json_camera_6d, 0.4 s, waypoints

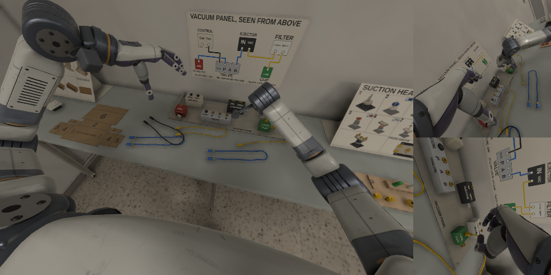R 243 -122 654, 52 40 75, -21 -80 57, 12, tips 17 28 106, 17 66 108, 6 43 74, -10 41 66, -22 39 59. L -115 -156 412, 28 42 87, -76 65 -7, 96, tips 15 12 123, 21 -106 124, 4 -106 125, -13 -107 122, -28 -104 102. Base. Head 14 52. Camera 607, 0 -61 -79
{"right": {"position": [0.243, -0.122, 0.654], "rotation": [-0.825, 0.455, 0.335, -0.210, -0.797, 0.566], "gripper": 0.012, "thumb": [0.017, 0.028, 0.106], "index": [0.017, 0.066, 0.108], "middle": [0.006, 0.043, 0.074], "ring": [-0.010, 0.041, 0.066], "little": [-0.022, 0.039, 0.059]}, "left": {"position": [-0.115, -0.156, 0.412], "rotation": [0.589, 0.638, -0.497, -0.758, 0.649, -0.066], "gripper": 0.096, "thumb": [0.015, 0.012, 0.123], "index": [0.021, -0.106, 0.124], "middle": [0.004, -0.106, 0.125], "ring": [-0.013, -0.107, 0.122], "little": [-0.028, -0.104, 0.102]}, "base": [0.000, 0.000, 0.000], "head": [0.243, 0.912]}

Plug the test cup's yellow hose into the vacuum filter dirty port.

{"right": {"position": [0.237, -0.086, 0.634], "rotation": [-0.977, 0.213, 0.008, -0.167, -0.788, 0.593], "gripper": 0.012, "thumb": [0.016, 0.027, 0.107], "index": [0.017, 0.066, 0.108], "middle": [0.006, 0.043, 0.073], "ring": [-0.010, 0.041, 0.065], "little": [-0.021, 0.039, 0.059]}, "left": {"position": [-0.115, -0.155, 0.412], "rotation": [0.589, 0.638, -0.496, -0.758, 0.648, -0.066], "gripper": 0.096, "thumb": [0.015, 0.012, 0.123], "index": [0.021, -0.106, 0.124], "middle": [0.004, -0.106, 0.125], "ring": [-0.013, -0.107, 0.122], "little": [-0.028, -0.104, 0.102]}, "base": [0.000, 0.000, 0.000], "head": [0.243, 0.912]}
